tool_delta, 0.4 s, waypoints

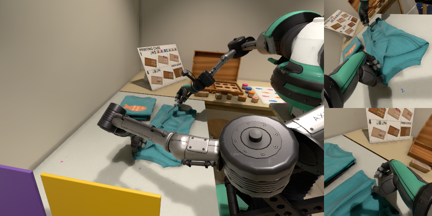R 108 399 839, -44 90 -5, -11 0 99, 35, tips 15 21 124, 21 72 125, 4 71 125, -12 71 121, -28 72 109. L -64 422 474, 2 100 5, -36 5 -93, 26, tips 15 -27 124, 21 -67 125, 4 -67 125, -13 -68 122, -28 -70 109. Base. Camera 438, 2 47 88, 100 -5 0

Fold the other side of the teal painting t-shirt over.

R501500498500499500499t500500500i500499500m500501500r500501500l500502500 L501501501500500500504t501503501i500499500m501500501l500500500 B500500500
